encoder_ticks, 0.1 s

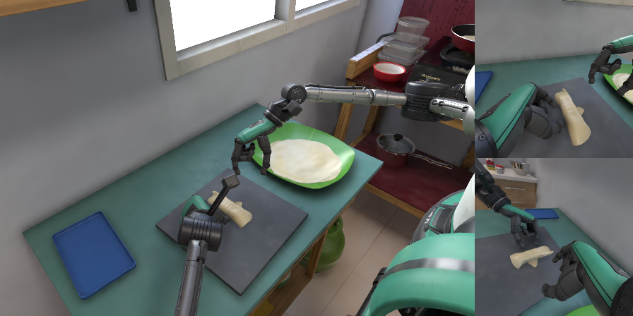R joints 70 44 -66 95 94 -55 3, 517 -42 78, -28 33 -90, 71 70 3, 33, tips 15 13 124, 15 79 125, 6 43 74, -10 40 66, -21 39 59. L joints 51 60 -61 116 52 -39 70, 502 92 36, -3 -61 -79, -100 1 3, 18, tips 15 -24 124, 15 -70 126, 6 -44 74, -10 -40 66, -21 -39 60. Torso joints 229. Base. Camera 150 411 611, 51 -57 -65, -74 -67 0
2840,2549,1296,3129,3113,1424,2084,33,15,13,124,15,79,125,6,43,74,-10,40,66,-21,39,59,2628,2730,1350,3367,2642,1608,2842,18,15,-24,124,15,-70,126,6,-44,74,-10,-40,66,-21,-39,60,229,0,0,2048

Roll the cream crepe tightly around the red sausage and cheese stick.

2855,2548,1274,3148,3072,1435,2199,28,15,17,124,15,76,125,6,44,74,-10,40,66,-21,39,60,2624,2727,1348,3364,2635,1611,2844,18,15,-24,124,15,-69,125,6,-44,75,-10,-40,65,-21,-39,60,229,0,0,2048
